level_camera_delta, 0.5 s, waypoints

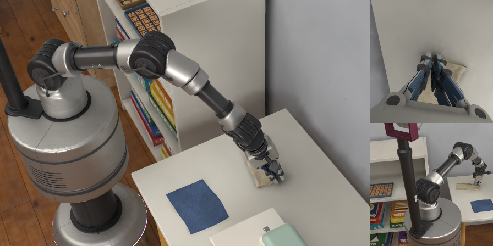R 139 1513 1181, 36 93 9, -90 37 -22, 8. Camera 2281, -7 73 68, 100 9 0

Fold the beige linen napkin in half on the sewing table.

R488437499499500505562
